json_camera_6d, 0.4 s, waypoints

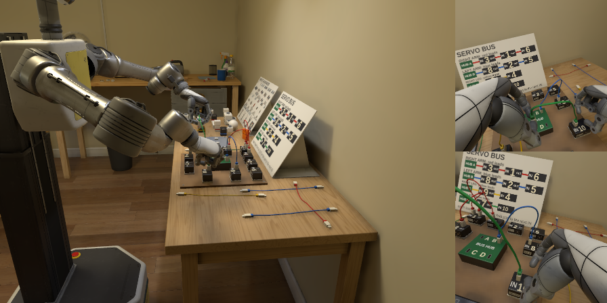R -68 49 1165, -5 71 71, 100 2 5, 10, tips 17 32 121, 19 68 122, 7 48 69, -11 45 62. L -111 -107 1256, 5 100 -5, -98 4 -17, 0, tips 18 -40 122, 20 -63 123, 7 -48 68, -11 -46 60. Base. Camera 1285, 1 -94 -35
{"right": {"position": [-0.068, 0.049, 1.165], "rotation": [-0.025, -0.707, 0.707, 0.999, 0.016, 0.052], "gripper": 0.010, "thumb": [0.017, 0.032, 0.121], "index": [0.019, 0.068, 0.122], "middle": [0.007, 0.048, 0.069], "ring": [-0.011, 0.045, 0.062]}, "left": {"position": [-0.111, -0.107, 1.256], "rotation": [0.168, -0.061, -0.984, -0.985, 0.039, -0.171], "gripper": 0.000, "thumb": [0.018, -0.040, 0.122], "index": [0.020, -0.063, 0.123], "middle": [0.007, -0.048, 0.068], "ring": [-0.011, -0.046, 0.060]}, "base": [0.000, 0.000, 0.000]}

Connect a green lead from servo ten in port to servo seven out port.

{"right": {"position": [-0.047, -0.027, 1.063], "rotation": [-0.025, -0.707, 0.707, 0.998, 0.017, 0.052], "gripper": 0.013, "thumb": [0.017, 0.030, 0.122], "index": [0.018, 0.071, 0.124], "middle": [0.007, 0.047, 0.079], "ring": [-0.011, 0.044, 0.071]}, "left": {"position": [-0.138, -0.066, 1.202], "rotation": [0.179, -0.062, -0.982, -0.983, 0.033, -0.181], "gripper": 0.000, "thumb": [0.022, -0.065, 0.110], "index": [0.024, -0.038, 0.107], "middle": [0.007, -0.048, 0.069], "ring": [-0.011, -0.046, 0.060]}, "base": [0.000, 0.000, 0.000]}
